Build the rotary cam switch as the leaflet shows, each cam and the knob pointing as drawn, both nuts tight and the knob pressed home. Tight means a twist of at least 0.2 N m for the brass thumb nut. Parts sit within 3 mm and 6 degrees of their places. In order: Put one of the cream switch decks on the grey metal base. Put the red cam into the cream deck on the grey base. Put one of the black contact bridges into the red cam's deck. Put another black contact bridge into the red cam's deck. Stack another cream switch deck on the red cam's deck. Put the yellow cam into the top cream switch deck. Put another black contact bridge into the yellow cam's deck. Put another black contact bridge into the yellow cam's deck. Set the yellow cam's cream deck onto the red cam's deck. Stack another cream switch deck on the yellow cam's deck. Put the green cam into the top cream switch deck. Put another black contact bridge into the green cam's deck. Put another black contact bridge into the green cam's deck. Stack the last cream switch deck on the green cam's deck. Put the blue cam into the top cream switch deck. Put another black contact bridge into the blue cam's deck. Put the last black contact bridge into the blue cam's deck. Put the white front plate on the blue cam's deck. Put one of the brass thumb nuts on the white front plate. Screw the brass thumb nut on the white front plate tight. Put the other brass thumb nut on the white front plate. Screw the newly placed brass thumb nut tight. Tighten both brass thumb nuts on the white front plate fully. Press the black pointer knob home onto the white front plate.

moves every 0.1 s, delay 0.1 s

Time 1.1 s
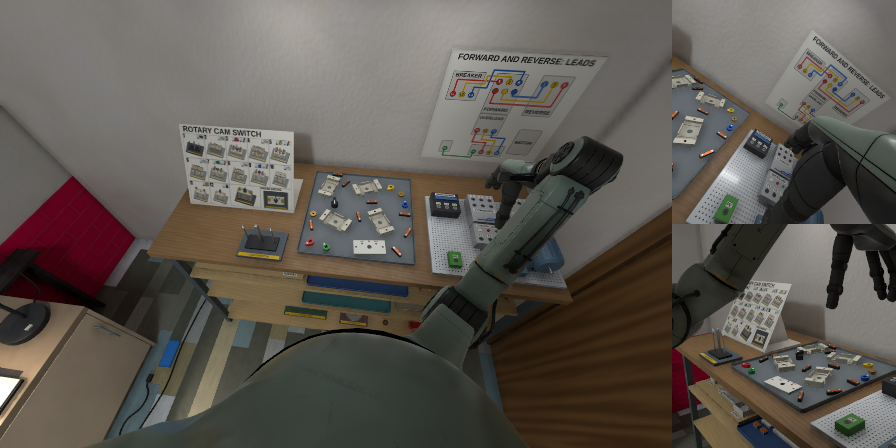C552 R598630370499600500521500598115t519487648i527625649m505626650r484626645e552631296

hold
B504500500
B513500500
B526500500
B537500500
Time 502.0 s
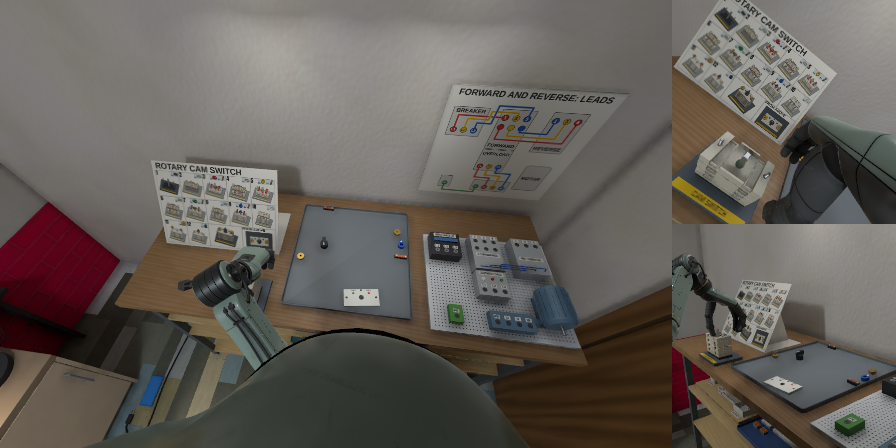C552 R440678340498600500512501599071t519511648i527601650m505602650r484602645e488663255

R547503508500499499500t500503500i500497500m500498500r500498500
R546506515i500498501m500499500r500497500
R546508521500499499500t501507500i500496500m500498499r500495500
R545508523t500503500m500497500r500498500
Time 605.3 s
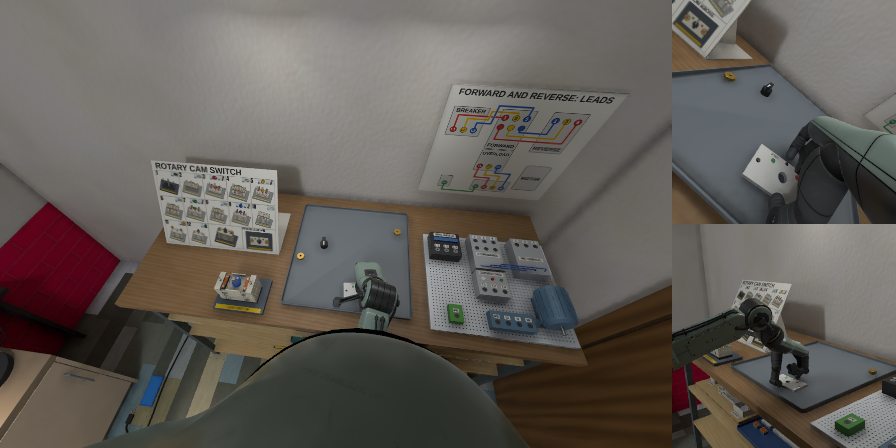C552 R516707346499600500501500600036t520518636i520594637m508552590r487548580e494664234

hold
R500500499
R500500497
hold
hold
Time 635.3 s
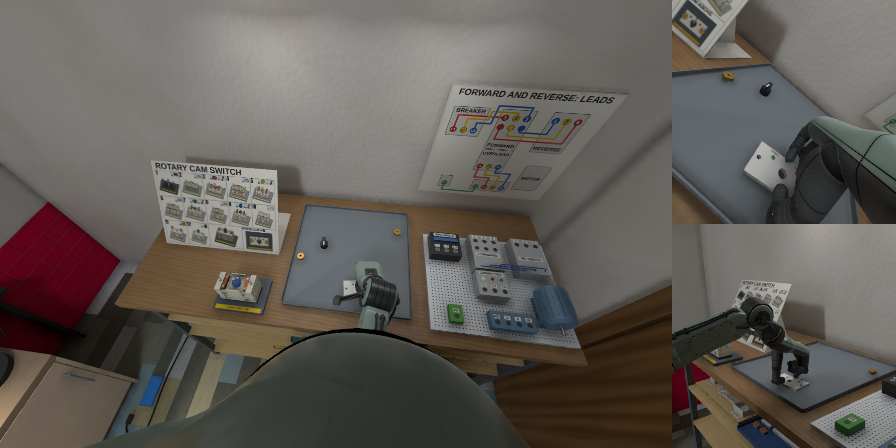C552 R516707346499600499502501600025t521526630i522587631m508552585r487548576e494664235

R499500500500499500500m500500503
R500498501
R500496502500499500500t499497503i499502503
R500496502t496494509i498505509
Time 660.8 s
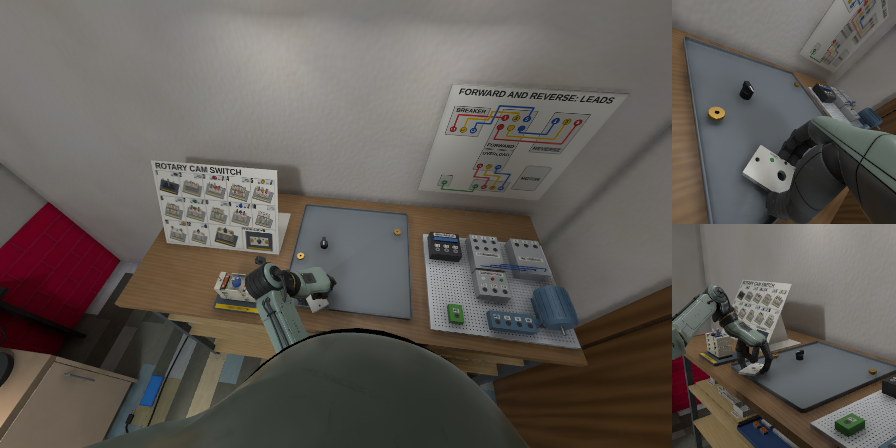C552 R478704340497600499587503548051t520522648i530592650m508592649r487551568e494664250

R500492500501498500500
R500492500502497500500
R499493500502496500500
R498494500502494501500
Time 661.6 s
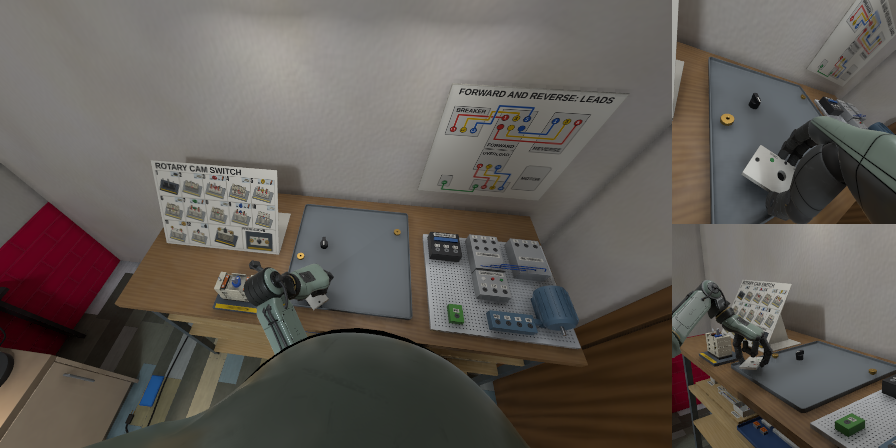C552 R476699341497600504579500562051t520522648i530592650m508592649r487551568e497664246

R497495501504491501500
R497496500503492500500
R497496500502493500500
R498497500502495501500
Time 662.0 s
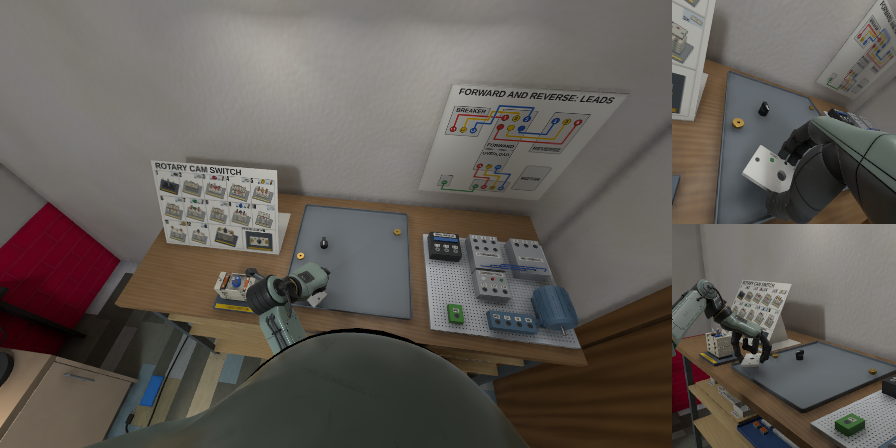C552 R474697341495600508570497572051t520522648i530592650m508592649r487551568e499664241

R499498500502497501500
hold
hold
R498497500500498500500
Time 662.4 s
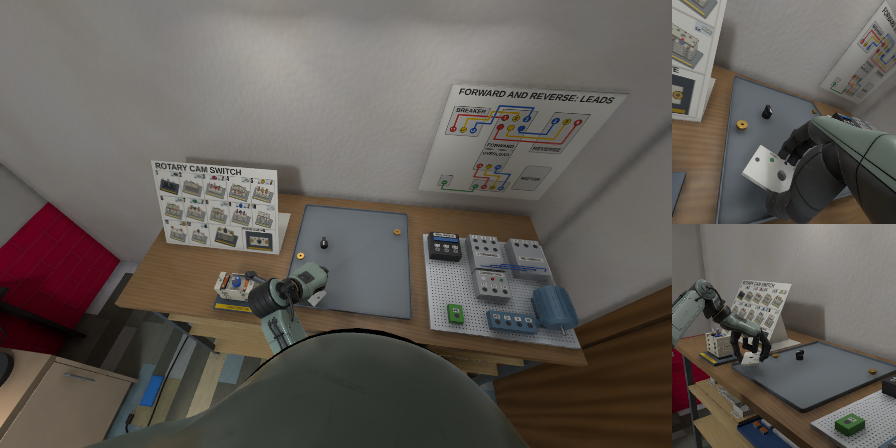C552 R474696342494599510567497575051t520522648i530592650m508592649r487551568e500664239

R495493500500496500500
R492488499500494500500
R490484499500492500500
R486479499500490500500
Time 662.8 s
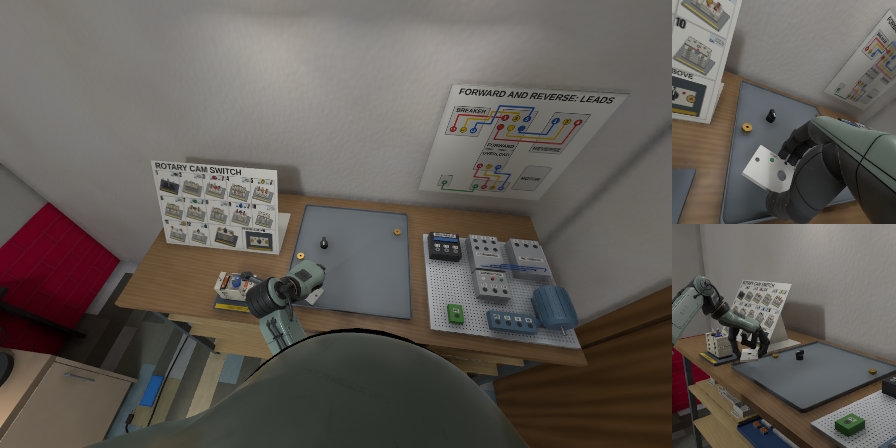C552 R471692341494599510561496579051t520522648i530592650m508592649r487551568e500664239

R483476499500488500500
R482473499499486500500
R481473499499485500500
R479476500500486501500
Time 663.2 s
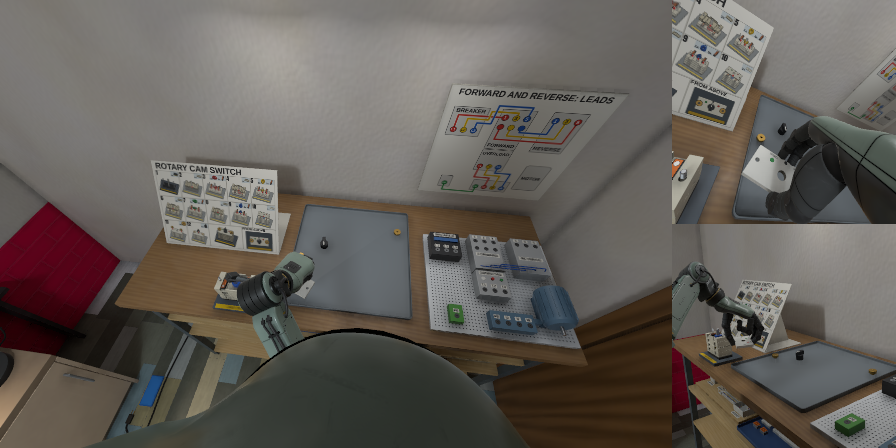C552 R464681341492599508544497590051t520522648i530592650m508592649r487551568e499664242

R478482500500488501500
R476489500500492500500
R475495501500494500500
R473498500499495500500
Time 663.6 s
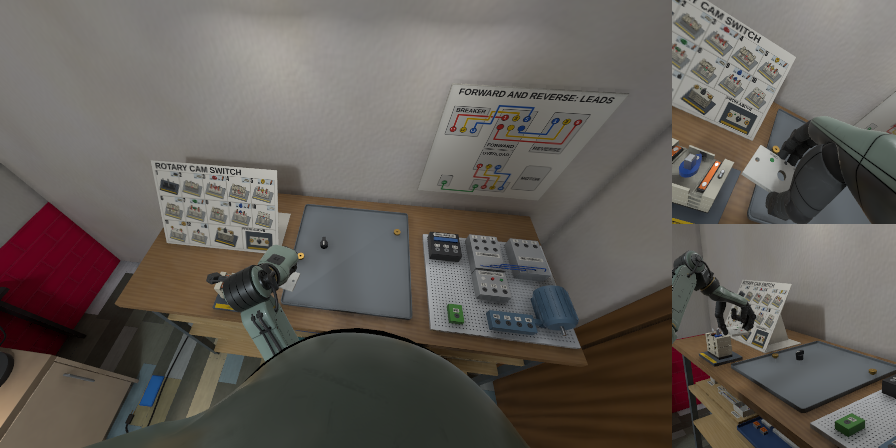C552 R453674341491599507530496595051t520522648i530592650m508592649r487551568e495664247

R472499500500495501500
R472500501500495501500
R473500501500495501500
R472501501500495500500
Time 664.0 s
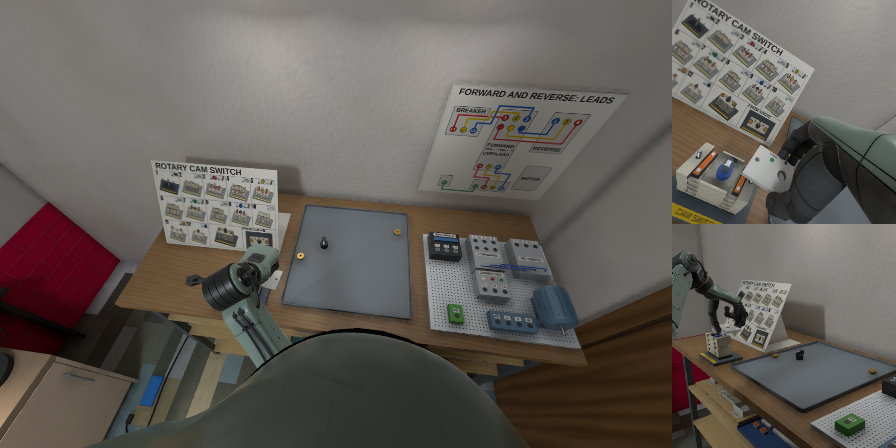C552 R441674341490599506522497597051t520522648i530592650m508592649r487551568e491664251

R472501501500495500500
R474500501500495501500
R477500501500495501500t500517497i500492499r500501500
R482501500
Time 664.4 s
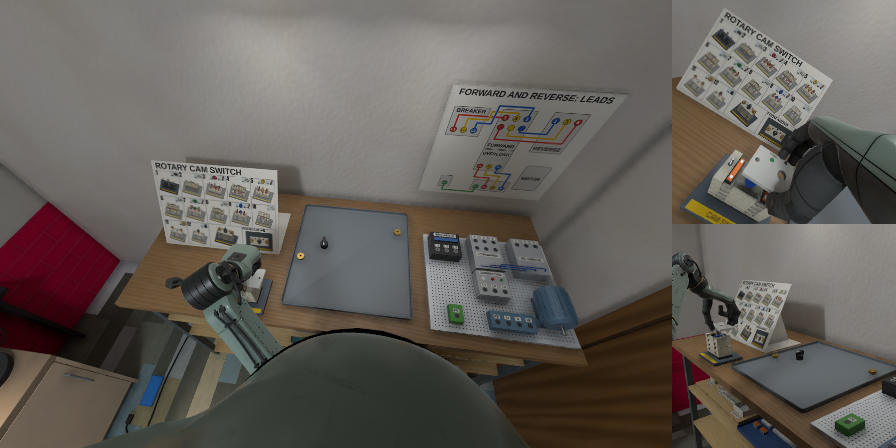C552 R429675342490599505515497599051t520522648i530592650m508592649r487551568e486663255

R487502500500498501500
R491503500
R493504500
R494504499
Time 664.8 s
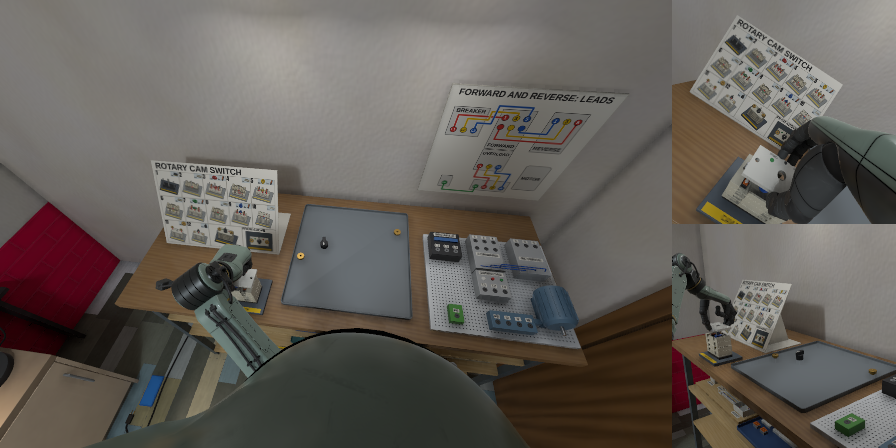C552 R423676342489599505512497599051t519522648i531592650m508592649r487552568e484663257

R495504499
hold
hold
hold
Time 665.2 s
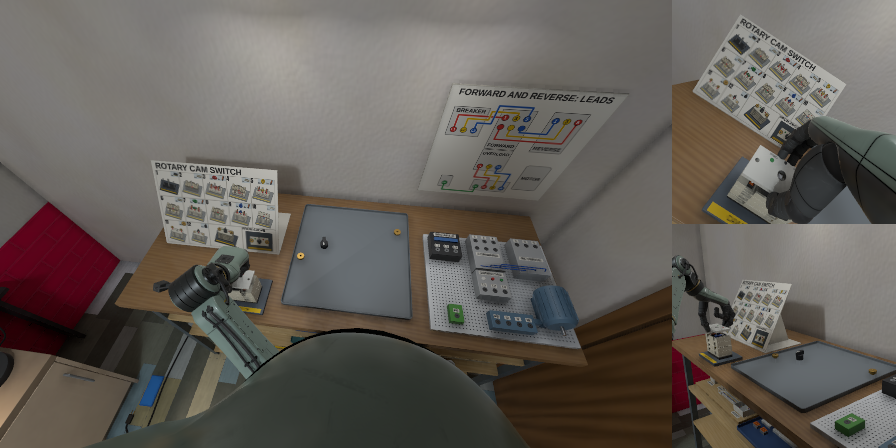C552 R421677342489599505512497599051t519522648i531592650m508592649r487552568e483662257

R500500501
R500501501
R500502501
R500503500
R500503500
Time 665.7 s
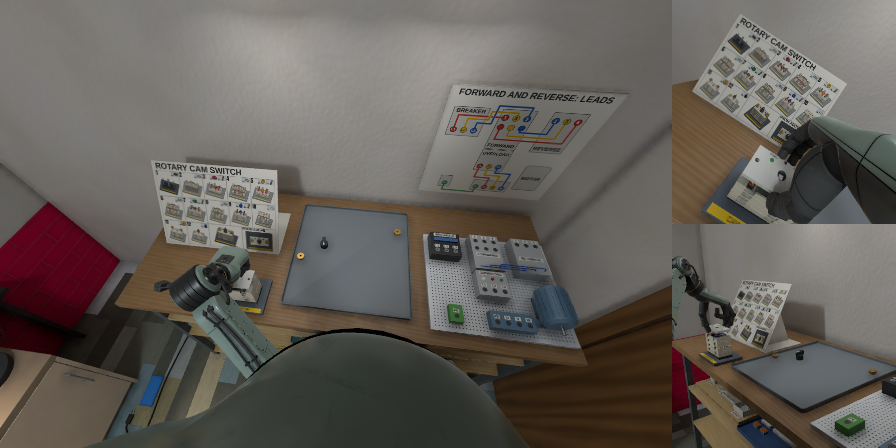C552 R421678342489599505512497599051t519522648i531592650m508592649r487552568e483662257

R501502500
hold
hold
hold
R500500499
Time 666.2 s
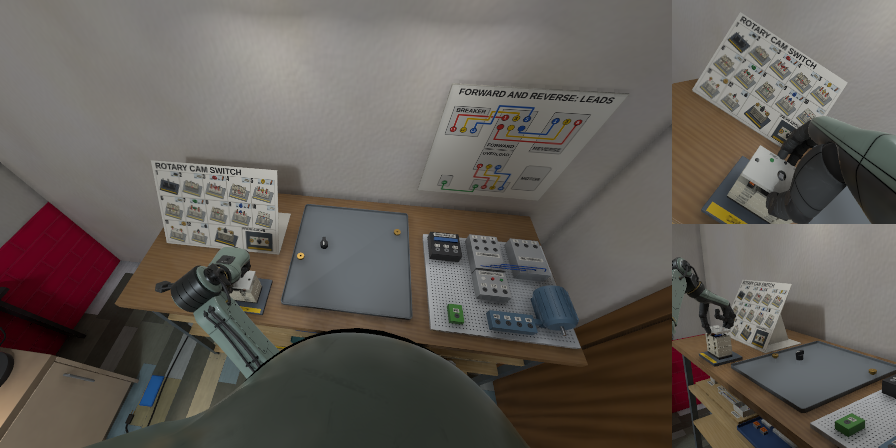C552 R422679342489599505512497599051t519522648i531592650m508592649r487552568e484663257

hold
hold
R500500500
R500501500
R500502500
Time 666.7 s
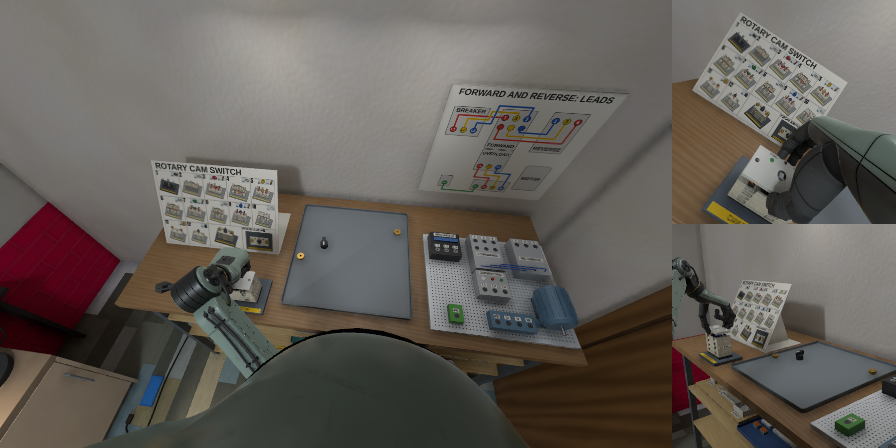C552 R421679342489599505512497599051t519522648i531592650m508592649r487552568e484663257

R500502500
R500501500
R500501500
R500501500
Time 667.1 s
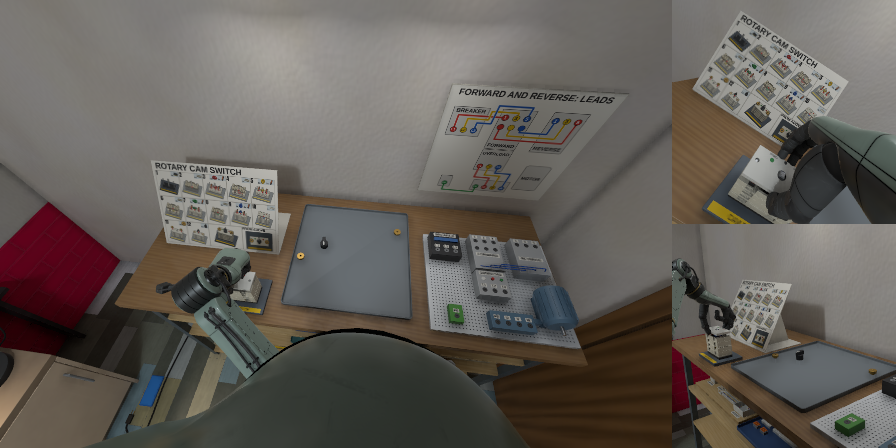C552 R421680342489599505512497599051t519522648i531592650m508592649r487552568e484663256

R500501500t502517497
hold
hold
hold
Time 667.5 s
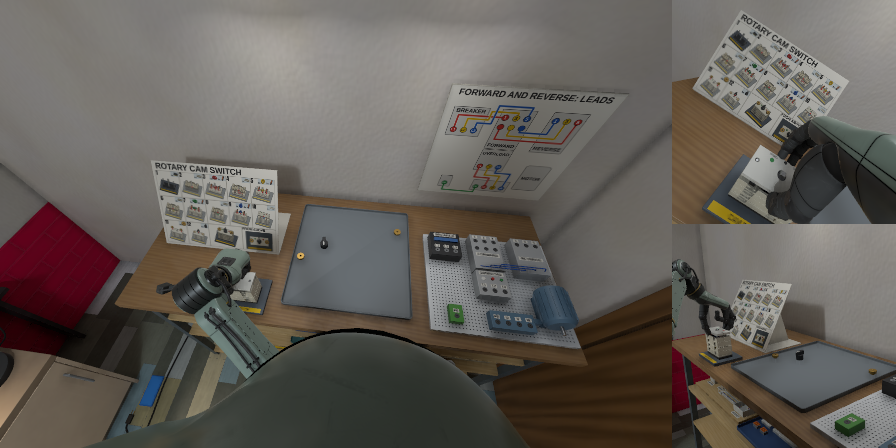C552 R421680342489599505512497599051t520522648i531592650m508592649r487552568e484663256

R500500500
R500501500
R500503500
R500503500
R500503500
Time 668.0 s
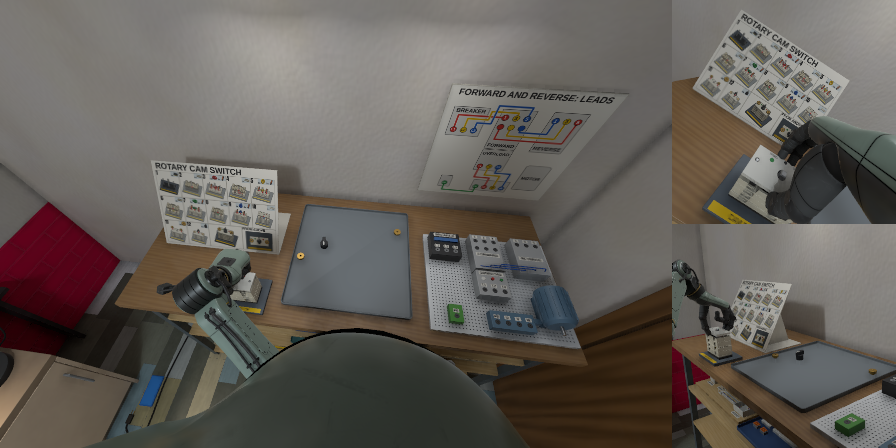C552 R421681342489599505512497599051t520522648i531592650m508592649r487552568e484663256

R500503500
R500503500
R500502500
R500501500
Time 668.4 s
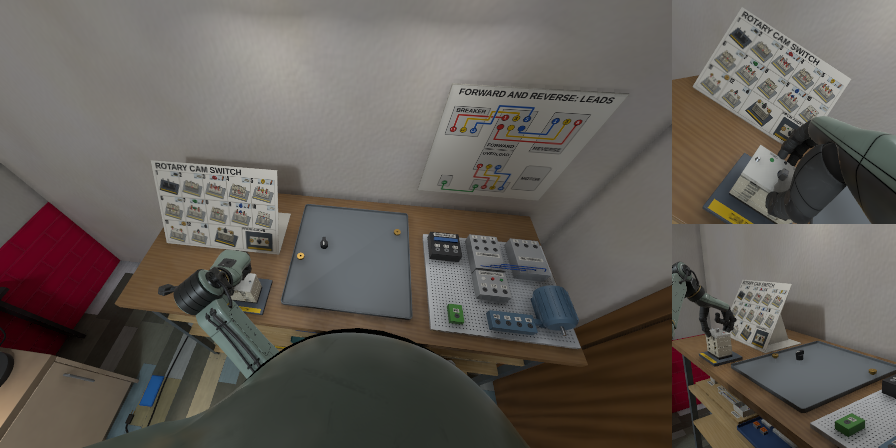C552 R421682342489599505512497599051t520522648i531592650m508592649r487552568e485663256

R500501500
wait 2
R500501500t500509499i500496500m500496500
Rt499500500i500499500m500499500
Rt500499500i500501500m500501500
hold
Rt500499500i500501500m500501500
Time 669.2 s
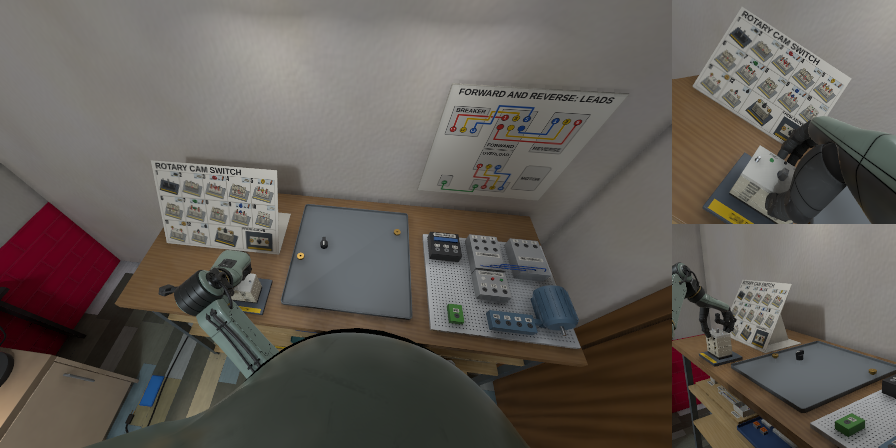C552 R421683342489599505512497599054t520520648i531594650m508594650r487552568e485663255

Ri500501500m500501500
Rt500498500i500503500m500503500
Rm500502500
Ri500501500m500501500
Rt500498500r500498505
Rt500496500i500502500m500502500r500497508
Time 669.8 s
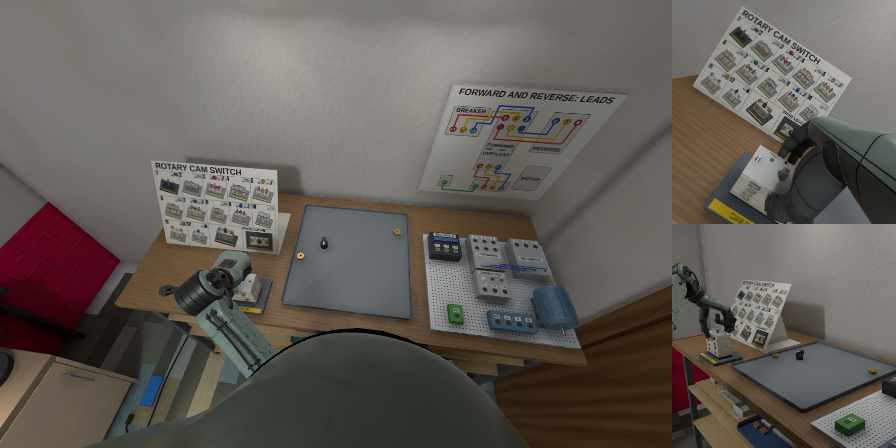C552 R421683342489599505512497599059t520518648i531596650m508596650r487551568e485663255

R500499500t500495500i500503500m500503500r500498509
Rr500499507
hold
Rr500500502
